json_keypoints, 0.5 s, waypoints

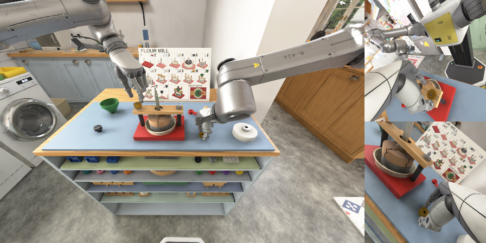R 490 -75 29, -1 0 -100, 97 26 -1, 12, tips 15 31 134, 16 71 136, 7 47 72, -11 45 64. L 533 177 173, 0 -1 -100, 57 82 -1, 27, tips 14 -21 134, 16 -81 136, 7 -47 80, -11 -43 71. Camera 141 2 380, 77 1 -63, 2 -100 0
{"right": {"points": [490.9, -75.0, 148.8, 474.6, -79.1, 28.9, 505.7, -70.8, 28.7], "thumb": [15.3, 30.8, 133.9], "index": [16.2, 71.3, 135.6], "middle": [6.9, 47.1, 71.8], "ring": [-10.7, 45.2, 63.9]}, "left": {"points": [533.0, 177.7, 292.6, 546.4, 196.4, 172.5, 519.5, 157.5, 172.7], "thumb": [13.6, -20.6, 134.1], "index": [16.5, -81.3, 135.5], "middle": [6.8, -46.8, 80.1], "ring": [-10.8, -43.3, 71.4]}}

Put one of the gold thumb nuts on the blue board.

{"right": {"points": [490.9, -74.9, 148.7, 471.7, -79.8, 28.8, 508.5, -70.0, 28.6], "thumb": [14.1, 26.2, 134.1], "index": [16.2, 76.6, 135.7], "middle": [6.8, 47.1, 71.7], "ring": [-10.8, 45.1, 64.5]}, "left": {"points": [533.0, 177.8, 292.6, 546.5, 196.4, 172.5, 519.6, 157.6, 172.7], "thumb": [13.0, -19.8, 134.5], "index": [16.5, -80.7, 135.6], "middle": [7.0, -46.9, 80.4], "ring": [-10.8, -43.3, 71.0]}}
